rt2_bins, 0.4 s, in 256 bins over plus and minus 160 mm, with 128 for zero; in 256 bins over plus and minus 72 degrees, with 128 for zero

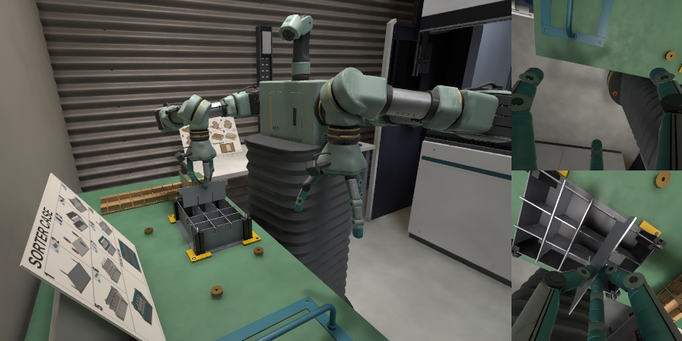R 411 -61 147, 0 0 -100, -19 -98 0, 0, tips 0 -9 146, 6 3 146, -5 3 146. L 350 401 201, 0 0 -100, 50 -86 0, 142, tips 0 82 147, 71 -41 147, -71 -41 147. Base. Camera 816 700 472, -60 -73 -32, -77 64 -3

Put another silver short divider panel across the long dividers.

0 128 129 119 128 128 127 235 128 128 128 128 128 128 128 128 128 128 128 128 128 128 128 0 128 128 128 128 128 128 128 128 128 128 128 128
